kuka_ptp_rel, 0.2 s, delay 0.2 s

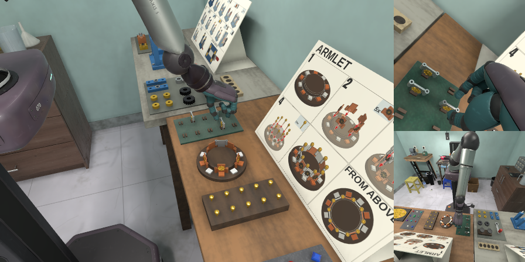R joints -28 61 -15 105 4 -20 20, 555 117 51, 0 0 -100, 100 0 0, 10, tips 15 29 125, 15 65 125, 7 43 74, -10 40 66, -21 39 60. Torso joints 808. Base. Camera 357 -486 525, 15 75 -64, 97 -24 -7

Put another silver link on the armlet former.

PTP_REL {A1 0.03, A2 1.41, A3 0.13, A4 -0.70, A5 0.28, A6 -0.68, A7 0.07}
GRIP(10.4)
